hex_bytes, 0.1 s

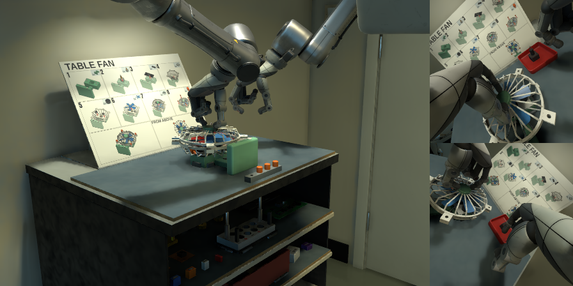R 97 233 1243, -1 100 0, -98 -1 22, 22, tips 15 24 122, 17 78 123, 7 47 80, -11 44 71. L -18 243 1119, 0 100 0, 74 0 -68, 14, tips 16 -29 122, 18 -71 123, 7 -48 69, -11 -46 61. Camera 346, 0 25 97, 100 2 0

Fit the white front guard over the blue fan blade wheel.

800800800800800800C848008008008008008008008008008008008007FF7F97F2800800800FFF800800800800800800800800800800800800
